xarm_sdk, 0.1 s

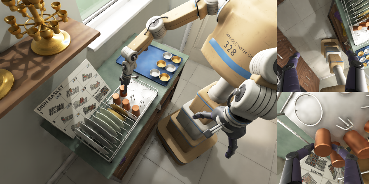R 505 -386 927, 23 -7 -97, 28 96 0, 41, tips 0 -29 145, 0 29 146. L 441 172 1338, 0 0 -100, 0 -100 0, 126, tips 0 75 146, 0 -74 147. Base. Camera 728 179 1848, -28 -45 -85, -86 52 1
right.set_servo_cartesian([504.6, -385.9, 927.3, -179.9, 13.6, 163.6])
right.set_gripper_position(274)
right.move_thumb(0.0, -28.5, 145.3)
right.move_index(0.0, 28.7, 145.7)
left.set_servo_cartesian([440.8, 172.3, 1338.4, -179.9, 0.1, 0.0])
left.set_gripper_position(850)
left.move_thumb(0.0, 74.6, 146.0)
left.move_index(0.0, -74.1, 146.5)
base.move(0.0, 0.0, 0.0)

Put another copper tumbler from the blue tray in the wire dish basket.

right.set_servo_cartesian([505.0, -385.8, 925.5, -179.9, 13.8, 163.6])
right.set_gripper_position(183)
right.move_thumb(0.0, -26.1, 144.9)
right.move_index(0.0, 24.2, 144.7)
left.set_servo_cartesian([440.6, 171.9, 1338.5, -179.9, 0.1, 0.0])
base.move(-0.1, -0.1, 0.0)
